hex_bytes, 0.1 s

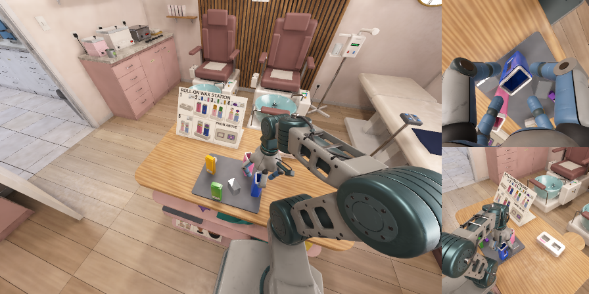R 163 552 346, 0 100 0, -99 0 16, 69, tips 0 -44 157, 44 0 157, 0 44 157, -44 0 157. Base. Camera 1566, 0 74 67, 100 0 0

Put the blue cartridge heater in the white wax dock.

8087FB85080080080091D800800800800800800800800800800800800800800800
